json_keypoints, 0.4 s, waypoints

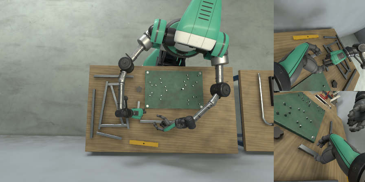R 618 -210 54, -7 5 -100, -14 99 6, 36, tips 15 22 125, 24 72 125, 6 73 125, -10 40 66, -21 39 59. L 655 -79 181, -33 -83 -46, -91 14 40, 44, tips 15 -17 124, 24 -77 126, 6 -76 125, -10 -40 66, -22 -39 60. Base. Camera 616 -229 1200, -12 -2 -99, -22 97 0
{"right": {"points": [627.4, -215.6, 173.9, 622.5, -237.3, 52.7, 614.4, -182.3, 56.0], "thumb": [14.8, 21.7, 124.5], "index": [23.7, 72.2, 125.3], "middle": [6.5, 72.5, 125.5], "ring": [-9.6, 39.8, 65.8], "little": [-21.3, 38.9, 59.3]}, "left": {"points": [694.3, 19.9, 235.8, 625.8, -74.7, 193.5, 684.3, -83.7, 167.9], "thumb": [15.2, -16.9, 124.3], "index": [23.8, -76.5, 125.9], "middle": [6.3, -76.2, 125.2], "ring": [-9.8, -40.1, 66.2], "little": [-21.6, -39.1, 59.6]}, "base": [0.0, 0.0, 0.000]}

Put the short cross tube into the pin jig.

{"right": {"points": [631.1, -219.6, 133.3, 624.8, -242.5, 12.4, 617.8, -187.3, 15.1], "thumb": [14.9, 21.5, 124.5], "ring": [-9.7, 39.8, 65.9], "little": [-21.1, 38.9, 59.3]}, "left": {"points": [694.6, 20.0, 235.4, 626.2, -74.6, 193.1, 684.4, -83.5, 167.6], "thumb": [15.3, -16.8, 124.2], "index": [23.8, -76.6, 125.9], "middle": [6.5, -75.8, 125.2], "ring": [-9.9, -40.1, 65.7], "little": [-21.4, -39.5, 59.1]}, "base": [0.1, 0.2, 0.000]}
